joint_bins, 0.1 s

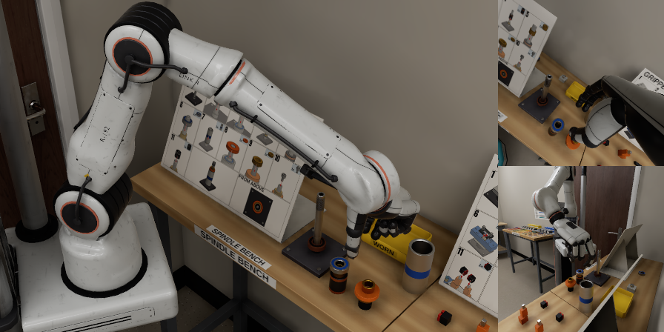R joints 32 15 109 28 66 -111, 555 -138 146, -6 10 -99, 81 59 1, 52, tips 21 30 177, 33 103 178, 9 103 178, -14 58 93, -30 55 84. Torso joints 579. Base. Camera 23 -1036 1078, 25 76 -60, 95 -31 1

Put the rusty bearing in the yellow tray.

123 130 133 134 125 129 97 128 128 128 128 128 128 128 128 128 128 128 128 128 128 128 128 128 128 128
